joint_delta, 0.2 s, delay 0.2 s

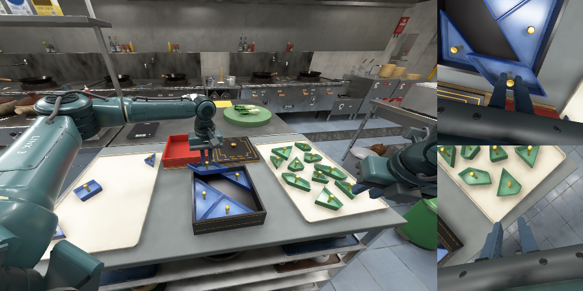R joints 108 55 -99 119 -100 79 -115, 477 -212 1018, 41 0 -91, 0 -100 0, 25. L joints 102 44 -105 90 99 -84 -105, 510 231 953, 0 -1 -100, -51 86 -1, 12. Torso joints 370. Base. Head 21 33. Camera 113 32 1318, 78 30 -55, 36 -93 0

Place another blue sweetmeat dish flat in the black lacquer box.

L484464509475494511490488 B500500500
